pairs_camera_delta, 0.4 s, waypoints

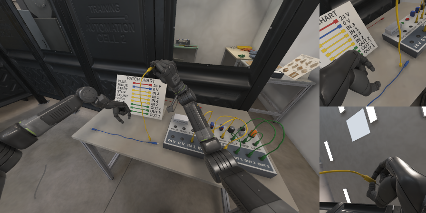R -37 -177 460, -78 -58 25, -6 -32 -94, 0, tips 18 35 106, 19 56 108, 6 45 63, -10 43 56, -22 42 51. L -192 71 599, 27 88 40, -60 48 -64, 17, tips 15 -25 124, 15 -69 126, 7 -44 74, -10 -41 66, -21 -39 59. Base. Head 0 34. Camera 1386, 0 -79 -61

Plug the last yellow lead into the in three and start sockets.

R: position x=-45 y=-17 z=+21 rotation rx=-0.1 ry=+0.1 rz=+0.0 grip=-1 thumb thumb_x=+2 thumb_y=+15 thumb_z=-8 index index_x=+3 index_y=-14 index_z=-9 ring ring_x=+0 ring_y=+0 ring_z=+0 little little_x=+1 little_y=+0 little_z=+1 | L: position x=+30 y=+30 z=+79 rotation rx=+0.4 ry=+2.5 rz=+1.7 thumb thumb_x=+0 thumb_y=+0 thumb_z=+0 index index_x=+0 index_y=+0 index_z=+0 middle middle_x=+0 middle_y=+0 middle_z=+0 ring ring_x=+0 ring_y=+0 ring_z=+0 little little_x=+0 little_y=+0 little_z=+0 | base forward=+0 left=+0 turn_left=+0.0 | head pan=-0.1 tilt=+0.0
